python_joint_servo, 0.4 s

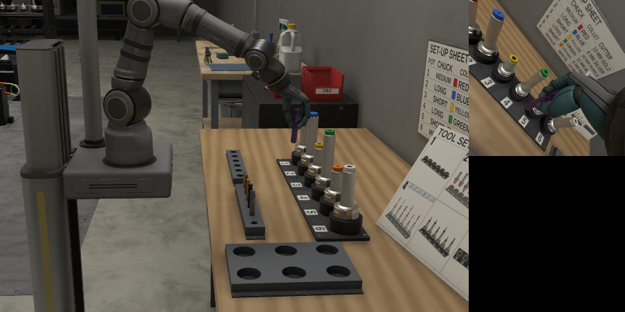R joints 27 7 11 109 25 32 -42, 510 -81 239, 1 0 -100, 99 12 1, 7, tips 14 29 104, 20 50 105, 6 48 106. Torso joints 573. Base. Camera 211 -1543 616, 9 95 -30, 100 -9 2
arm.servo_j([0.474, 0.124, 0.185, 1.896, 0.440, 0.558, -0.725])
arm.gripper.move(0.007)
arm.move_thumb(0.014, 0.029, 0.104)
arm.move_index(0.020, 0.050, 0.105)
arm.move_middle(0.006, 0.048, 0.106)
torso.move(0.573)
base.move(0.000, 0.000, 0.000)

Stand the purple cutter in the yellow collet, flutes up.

arm.servo_j([0.178, 0.312, 0.159, 1.690, 0.108, 0.486, -0.234])
arm.gripper.move(0.000)
arm.move_thumb(0.015, 0.048, 0.096)
arm.move_index(0.018, 0.039, 0.101)
arm.move_middle(0.005, 0.038, 0.101)
